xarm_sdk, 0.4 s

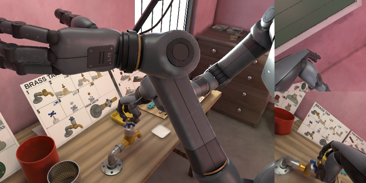R 550 -81 170, 1 2 -100, 79 -61 -1, 6, tips 15 30 107, 25 59 110, 6 45 63, -14 42 57. L 621 246 625, 93 -33 17, -33 -94 -2, 96, tips 17 13 122, 29 -106 123, 6 -107 125, -18 -107 121. Base. Camera 408 544 721, 14 -82 -55, -98 -17 0
right.set_servo_cartesian([549.6, -80.8, 170.4, -179.5, -1.4, 52.5])
right.set_gripper_position(51)
right.move_thumb(15.3, 29.8, 107.3)
right.move_index(25.0, 58.9, 110.1)
right.move_middle(5.6, 45.2, 63.2)
right.move_ring(-13.5, 42.3, 56.7)
left.set_servo_cartesian([621.0, 245.6, 624.7, -5.9, -80.1, 166.5])
left.set_gripper_position(850)
left.move_thumb(16.9, 12.6, 122.0)
left.move_index(29.1, -106.0, 123.5)
left.move_middle(5.6, -106.9, 124.6)
left.move_ring(-18.0, -107.0, 121.0)
base.move(0.0, 0.0, 0.0)

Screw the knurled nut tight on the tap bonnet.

right.set_servo_cartesian([550.6, -79.9, 169.6, -180.0, -0.2, 91.8])
right.set_gripper_position(111)
right.move_thumb(16.3, 23.9, 107.2)
right.move_index(25.6, 65.4, 109.2)
right.move_middle(5.6, 44.8, 65.2)
right.move_ring(-13.5, 41.8, 58.6)
left.set_servo_cartesian([621.4, 245.2, 624.6, -5.9, -80.0, 166.4])
base.move(0.1, 0.0, 0.0)
